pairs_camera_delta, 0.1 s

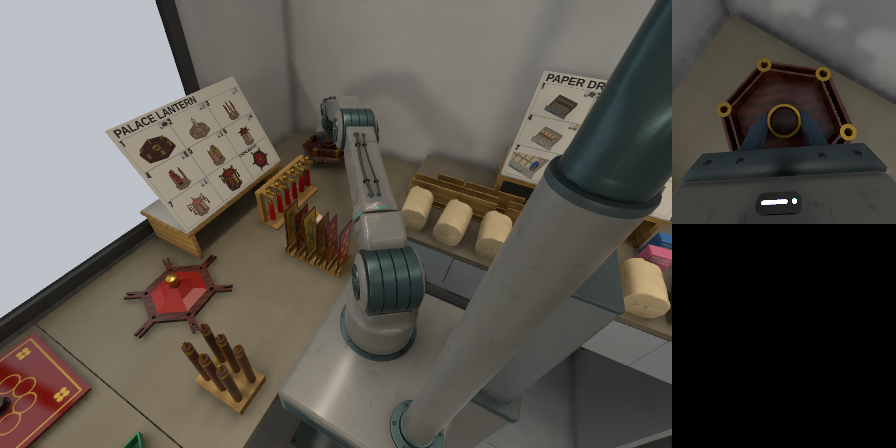R -30 -337 1274, -8 25 97, 99 -9 11, 46. Base. Camera 1525, 1 -72 -70

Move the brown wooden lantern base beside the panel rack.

position x=+2 y=-7 z=-12 rotation rx=+0.3 ry=+0.1 rz=+0.1 grip=-10 | base forward=+0 left=+0 turn_left=+0.0
